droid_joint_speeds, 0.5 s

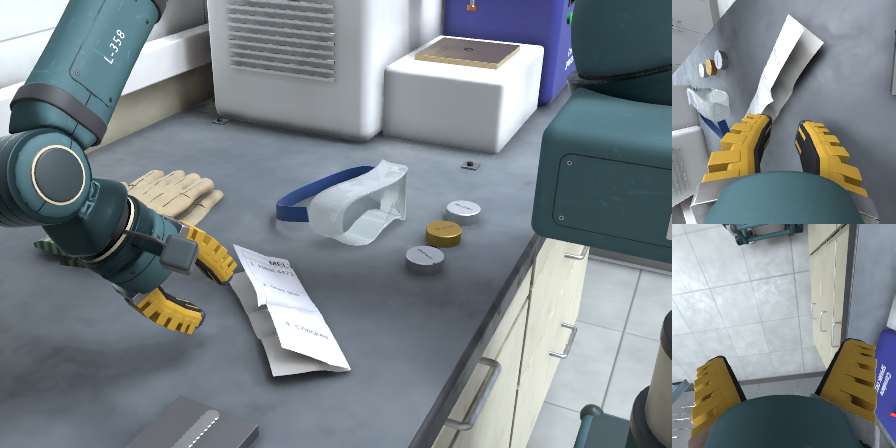R joints -34 50 -13 96 -11 45 33, 537 40 1044, 0 0 -100, 0 100 0, 87. L joints 105 67 -48 88 62 89 -112, -219 463 863, 59 -28 -75, -72 23 -65, 29. Torso joints 206. Camera -680 80 1229, 79 41 -45, 46 -89 -1

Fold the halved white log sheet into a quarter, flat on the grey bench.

[0.00, -0.01, 0.00, 0.00, 0.00, 0.01, 0.00, 0.00, -0.48, -0.26, -0.33, 0.80, 0.58, -0.69, 0.97, 0.52, -0.006]
